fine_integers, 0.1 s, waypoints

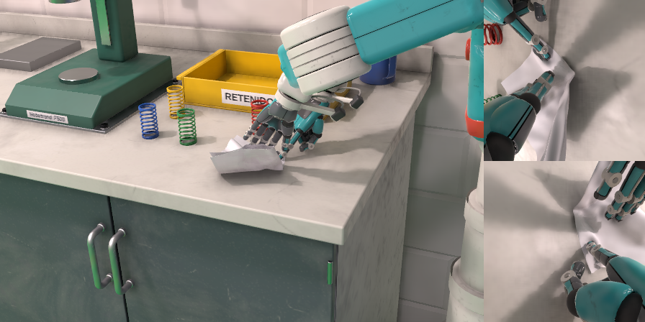R 315 -12 852, -16 -15 -98, 71 67 -22, 0, tips 21 55 58, 18 97 61, 3 27 42, -7 24 39, -14 25 36. L 342 125 897, 14 61 -78, -55 70 45, 20, tips 36 -69 49, 18 -95 64, 3 -102 67, -11 -97 63, -26 -82 55. Camera 6 912 1324, 39 -80 -45, -91 -42 -4
31528,-1240,85163,-11955,-27909,3053,0,2075,5460,5773,1757,9712,6090,332,2655,4210,-680,2445,3865,-1429,2484,3604,34183,12522,89687,-7203,25989,8392,1969,3648,-6853,4934,1785,-9451,6428,264,-10173,6699,-1140,-9674,6329,-2639,-8192,5544

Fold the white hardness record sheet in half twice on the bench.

31419,-1317,84901,-11894,-27809,3435,0,2036,5442,5714,1671,9182,6770,332,2681,4174,-609,2423,3919,-1359,2398,3644,34140,12421,87716,-7181,26000,8346,1892,3619,-6808,4980,1845,-9342,6533,264,-10171,6701,-1135,-9656,6372,-2674,-8170,5605
